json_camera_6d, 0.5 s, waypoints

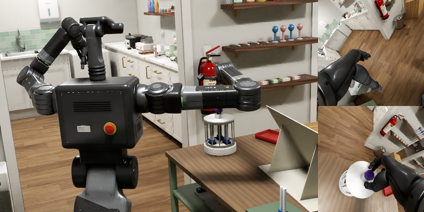R 275 13 2000, 7 97 25, -3 -25 97, 44, tips 15 17 125, 24 76 125, 6 76 125, -10 40 66, -22 40 59. L -354 -202 2131, 7 97 25, -18 26 -95, 96, tips 15 12 123, 21 -106 124, 4 -106 125, -13 -107 122, -28 -104 102. Base. Camera 1625, -7 -97 -25
{"right": {"position": [0.275, 0.013, 2.000], "rotation": [-0.997, 0.075, -0.012, -0.030, -0.248, 0.968], "gripper": 0.044, "thumb": [0.015, 0.017, 0.125], "index": [0.024, 0.076, 0.125], "middle": [0.006, 0.076, 0.125], "ring": [-0.010, 0.040, 0.066], "little": [-0.022, 0.040, 0.059]}, "left": {"position": [-0.354, -0.202, 2.131], "rotation": [0.980, -0.017, -0.196, -0.185, 0.261, -0.947], "gripper": 0.096, "thumb": [0.015, 0.012, 0.123], "index": [0.021, -0.106, 0.124], "middle": [0.004, -0.106, 0.125], "ring": [-0.013, -0.107, 0.122], "little": [-0.028, -0.104, 0.102]}, "base": [0.000, 0.000, 0.000]}

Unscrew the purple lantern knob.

{"right": {"position": [0.274, 0.013, 2.001], "rotation": [-0.570, -0.166, 0.805, 0.819, -0.198, 0.539], "gripper": 0.045, "thumb": [0.015, 0.016, 0.125], "index": [0.024, 0.076, 0.125], "middle": [0.006, 0.076, 0.125], "ring": [-0.010, 0.040, 0.066], "little": [-0.021, 0.040, 0.059]}, "left": {"position": [-0.355, -0.202, 2.132], "rotation": [0.980, -0.018, -0.197, -0.186, 0.256, -0.949], "gripper": 0.096, "thumb": [0.015, 0.012, 0.123], "index": [0.021, -0.106, 0.124], "middle": [0.004, -0.106, 0.125], "ring": [-0.013, -0.107, 0.122], "little": [-0.028, -0.104, 0.102]}, "base": [0.000, 0.000, 0.000]}
